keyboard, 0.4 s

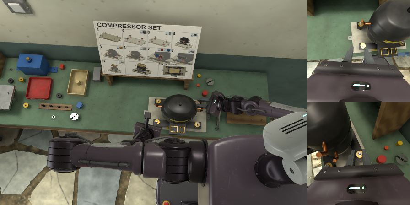R 228 1280 431, -69 67 28, 37 0 93, 21. L -13 1209 307, 13 82 56, 97 0 -23, 32. Base. Camera 1339, 0 95 32, 100 0 0

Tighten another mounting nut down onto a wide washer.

R> a1 w1 q11
